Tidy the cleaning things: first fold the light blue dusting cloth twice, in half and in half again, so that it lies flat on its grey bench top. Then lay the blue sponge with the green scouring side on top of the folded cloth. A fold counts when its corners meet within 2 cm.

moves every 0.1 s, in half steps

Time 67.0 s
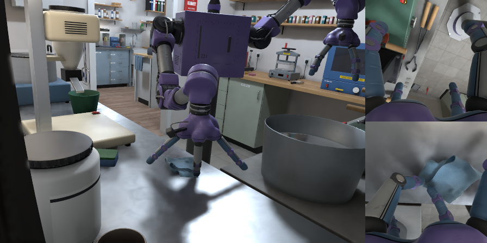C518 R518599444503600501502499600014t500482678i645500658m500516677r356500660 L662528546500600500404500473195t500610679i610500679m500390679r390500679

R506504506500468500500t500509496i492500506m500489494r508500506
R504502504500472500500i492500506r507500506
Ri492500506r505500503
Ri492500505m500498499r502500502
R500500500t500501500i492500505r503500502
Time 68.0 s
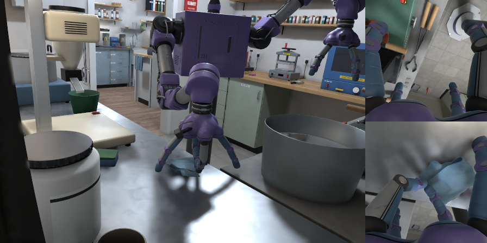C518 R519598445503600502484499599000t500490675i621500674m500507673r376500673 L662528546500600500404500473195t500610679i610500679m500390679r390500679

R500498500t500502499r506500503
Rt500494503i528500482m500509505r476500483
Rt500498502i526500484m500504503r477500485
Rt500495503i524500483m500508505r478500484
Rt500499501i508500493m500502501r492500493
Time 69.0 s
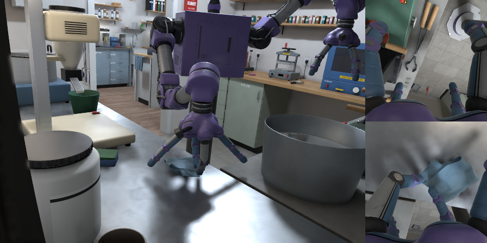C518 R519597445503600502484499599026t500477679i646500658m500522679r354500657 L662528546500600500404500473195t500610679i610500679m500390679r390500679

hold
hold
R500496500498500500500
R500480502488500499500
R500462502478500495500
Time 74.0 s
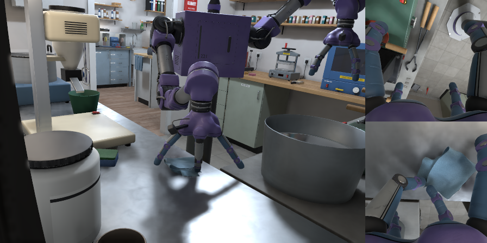C518 R519597446503600502504498600010t500485678i627500671m500514677r367500668 L662528546500600500404500473195t500610679i610500679m500390679r390500679

Rt500491501i515500490m500510502r493500494
Rt500489501i516500488m500511501r489500491
Ri512500490r491500492
Rr494500495
hold
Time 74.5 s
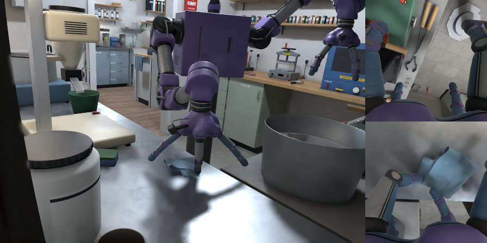C518 R519597446503600502504498600033t500474679i645500658m500526679r355500658 L662528546500600500404500473195t500610679i610500679m500390679r390500679

Rm500501500
R500494500496502498500
R498476498486502497500
R498458496478498495500
R497452490476492495500
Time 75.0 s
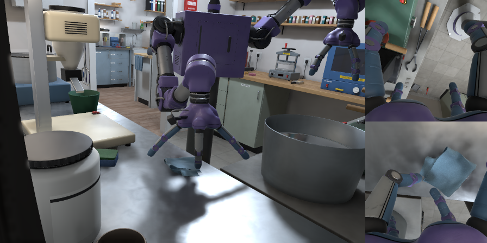C518 R518591445506599490504509599033t500473679i646500657m500526679r354500658 L662528546500600500404500473195t500610679i610500679m500390679r390500679

R497458488480490497500
R498478492488494499500
R500494498
hold
hold
R503510512506500500500t500492500m500509500
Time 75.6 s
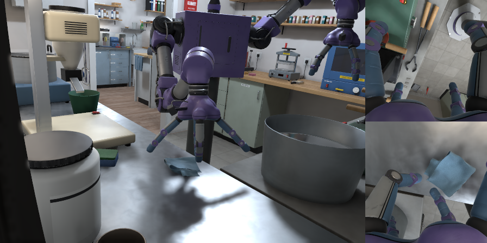C518 R518587444508598483500517599033t500473679i646500657m500526679r354500658 L662528546500600500404500473195t500610679i610500679m500390679r390500679

R503520524510498501500t500482500m500518500
R504526530512498503500
R504522528510498503500
R503516518
R500506506502500502500
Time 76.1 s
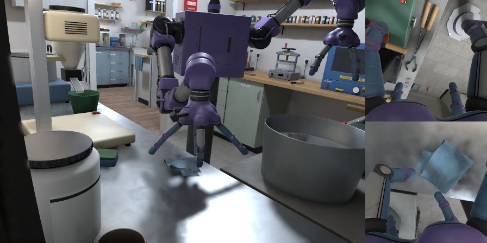C518 R519592450506599491498509600068t500456679i646500657m500544679r354500658 L662528546500600500404500473195t500610679i610500679m500390679r390500679

hold
hold
R500514500508500502500
R502526500512500501500
R502532498514500501500
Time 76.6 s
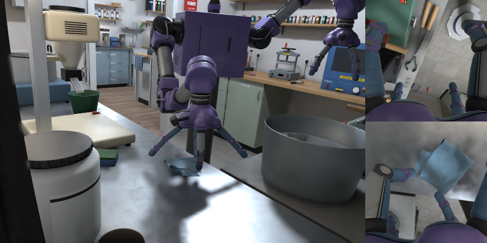C518 R519595450505600496498504600069t500456679i646500657m500544679r354500658 L662528546500600500404500473195t500610679i610500679m500390679r390500679

R500528498512498503500
R500516500508498502500
hold
hold
hold
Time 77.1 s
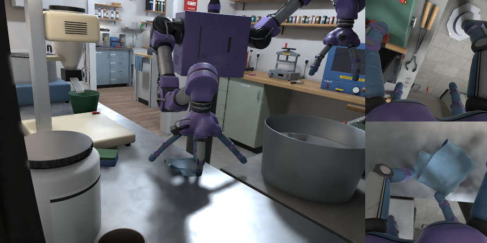C518 R519598451504600502497498600069t500456679i646500657m500544679r354500658 L662528546500600500404500473195t500610679i610500679m500390679r390500679

hold
R498502500
R500506500
R500508500
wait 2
Rm500501500
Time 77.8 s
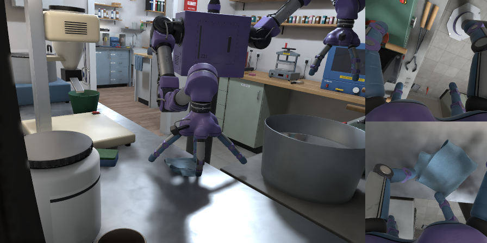C518 R519599450504600502497498600068t500456678i646500657m500544678r354500658 L662528546500600500404500473195t500610679i610500679m500390679r390500679

R500506506t500503499i499500502m500495499r502500501
R498506508500500498500t500507498i496500504m500490497r506500505
R499506510500500496500t500509497i492500506m500487496r508500506
R499504510t500508498i492500506m500490497r508500506
R500502506502500498500t500505499i492500506m500493498r508500506
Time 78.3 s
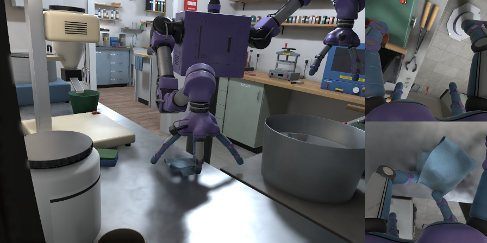C518 R519599452505600501497499600047t500465676i638500664m500532675r363500664 L662528546500600500404500473195t500610679i610500679m500390679r390500679

Ri492500506m500497500r508500505
Rt500500501i492500505m500501502r508500505
Rt500498502i492500505m500504503r508500505
Ri492500505
Ri498500502m500503502r502500501
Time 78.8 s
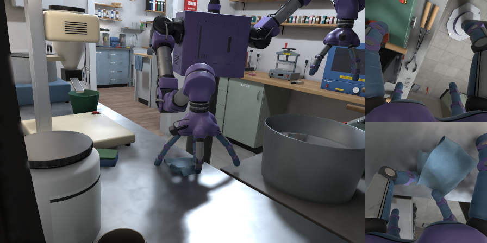C518 R519599453506600502497498600046t500467677i626500671m500533677r374500671 L662528546500600500404500473195t500610679i610500679m500390679r390500679

Ri503500498r496500498
R500494500498500498500i508500495m500503501r493500496
R500486502494500498500i509500494m500503501r491500495
R500484502494500498500t500499501i508500495r492500495
R500490502t500499501i506500495r494500495
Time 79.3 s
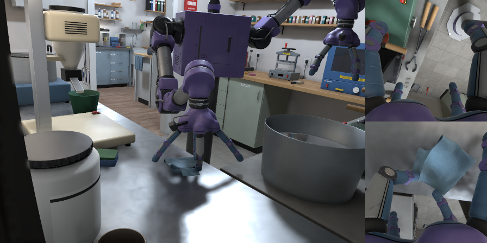C518 R519596453507600498498502600051t500465678i637500665m500535678r363500665 L662528546500600500404500473195t500610679i610500679m500390679r390500679

Rt500493501i511500492m500506501r490500492
hold
hold
Rt500499500
hold
R500492498498502498500t500505500m500495500
